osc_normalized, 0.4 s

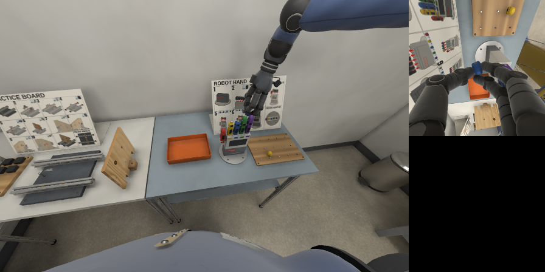R 666 -152 208, -17 22 -96, -98 -17 14, 4, tips 0 -16 175, 15 17 178, -15 3 175. Base. Camera 134 2 613, 65 6 -75, 9 -100 0

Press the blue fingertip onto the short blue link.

[-0.224, 0.255, 0.415, -0.007, -0.006, -0.315, 1.00, 0.000, 0.000, 0.000, 0.000, 0.000, 0.000, 0.000, 0.000, 0.000, 0.000, 0.000, 0.000]
